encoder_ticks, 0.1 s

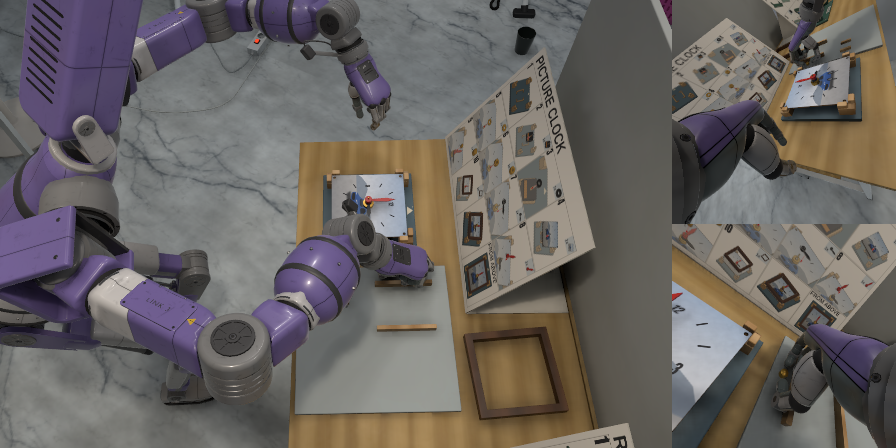R joints 137 45 -116 100 58 -59 79, 619 -195 7, 0 0 -100, 99 -17 0, 12, tips 17 27 106, 18 64 108, 6 44 74, -10 40 66. L joints 113 43 -67 81 96 -70 -27, 616 151 77, 0 -1 -100, -49 87 0, 16, tips 15 -25 125, 15 -68 125, 6 -43 74, -10 -41 66. Torso joints 303. Base. Camera 441 -651 1043, 6 50 -86, 98 -18 -4
3605,2557,732,3189,2705,1375,2946,12,17,27,106,18,64,108,6,44,74,-10,40,66,3333,2541,1282,2970,3136,1257,1743,16,15,-25,125,15,-68,125,6,-43,74,-10,-41,66,303,0,0,2048

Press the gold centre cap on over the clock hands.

3602,2556,732,3189,2701,1376,2949,8,17,31,106,18,63,107,6,44,73,-10,40,65,3333,2541,1282,2969,3136,1257,1743,15,15,-26,125,14,-68,125,6,-44,75,-10,-41,66,303,0,0,2048
